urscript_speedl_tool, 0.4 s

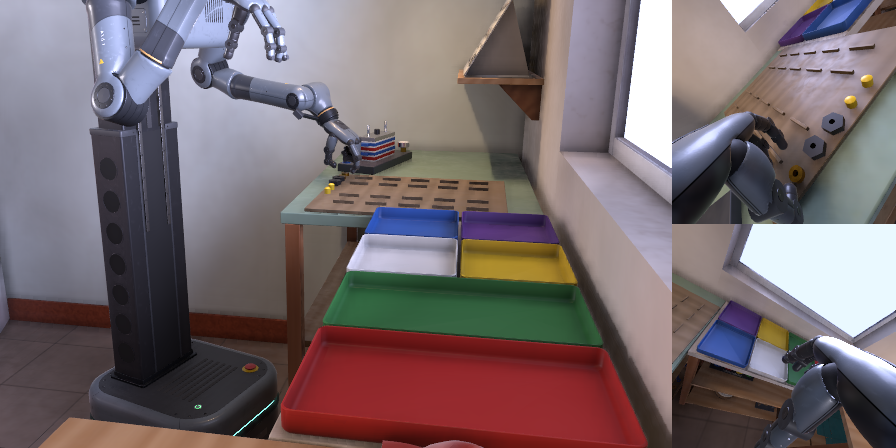R -153 36 1277, 0 100 0, 88 0 -48, 96, tips 17 -13 122, 29 106 123, 6 107 125, -18 107 121. L 21 361 1798, 0 100 0, -86 0 51, 30, tips 17 -16 109, 27 -82 118, 6 -44 75, -13 -40 66. Base. Camera 1198, 0 28 96, 100 0 0

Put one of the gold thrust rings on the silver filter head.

speedl(in_tool([0.000, 0.000, 0.000, 0.00, 0.00, 0.00]), a=5) # right
rq_move(0) # right
set_thumb([0.000, 0.000, 0.000]) # right
set_index([0.000, 0.000, 0.000]) # right
set_middle([0.000, 0.000, 0.000]) # right
set_ring([0.000, 0.000, 0.000]) # right
speedl(in_tool([-0.002, 0.001, 0.013, 0.00, 0.00, 0.00]), a=5) # left
rq_move(213) # left
set_thumb([0.001, -0.011, 0.001]) # left
set_index([-0.002, 0.024, -0.006]) # left
set_middle([0.000, 0.000, 0.000]) # left
set_ring([0.000, 0.000, 0.000]) # left
set_base([0.000, 0.000, 0.000])
